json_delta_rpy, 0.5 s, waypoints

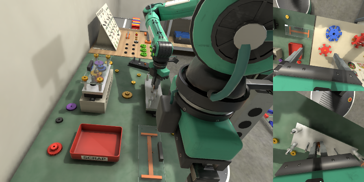R 380 -30 60, 0 0 -100, -57 82 1, 12. L 435 522 320, 0 0 -100, 0 100 0, 110. Base. Camera 519 657 552, -5 -79 -62, -99 -2 10

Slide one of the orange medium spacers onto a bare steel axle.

{"right": {"position": {"x": 0.7, "y": -0.4, "z": -1.2}, "rotation": {"roll": 0.0, "pitch": -0.3, "yaw": 0.0}, "grip": 0.25}, "left": {"position": {"x": 0.3, "y": 0.0, "z": 0.0}, "rotation": {"roll": 0.1, "pitch": -0.1, "yaw": 0.0}}}
